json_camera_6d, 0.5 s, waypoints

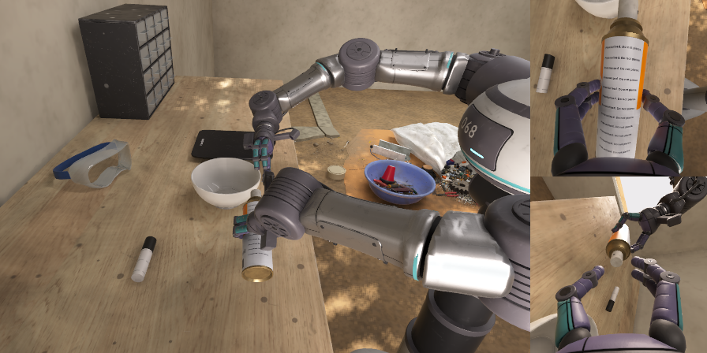R -3 -8 623, -3 78 -62, -19 -62 -76, 28, tips 0 -21 95, 8 18 96, -8 18 96. L -14 87 538, -24 33 91, 97 14 21, 38, tips 0 27 96, 8 -23 97, -8 -23 97. Camera 461, 5 -84 -53
{"right": {"position": [-0.003, -0.008, 0.623], "rotation": [0.982, -0.093, -0.165, -0.186, -0.618, -0.764], "gripper": 0.028, "thumb": [0.000, -0.021, 0.095], "index": [0.008, 0.018, 0.096], "middle": [-0.008, 0.018, 0.096]}, "left": {"position": [-0.014, 0.087, 0.538], "rotation": [0.063, -0.932, 0.357, 0.968, 0.144, 0.205], "gripper": 0.038, "thumb": [0.000, 0.027, 0.096], "index": [0.008, -0.023, 0.097], "middle": [-0.008, -0.023, 0.097]}}

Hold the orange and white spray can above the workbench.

{"right": {"position": [-0.005, -0.001, 0.619], "rotation": [0.982, -0.093, -0.163, -0.185, -0.635, -0.750], "gripper": 0.035, "thumb": [0.000, -0.024, 0.096], "index": [0.008, 0.022, 0.097], "middle": [-0.008, 0.022, 0.097]}, "left": {"position": [-0.011, 0.089, 0.536], "rotation": [0.119, -0.931, 0.344, 0.968, 0.187, 0.170], "gripper": 0.024, "thumb": [0.000, 0.004, 0.090], "index": [0.008, -0.005, 0.092], "middle": [-0.008, -0.005, 0.093]}}
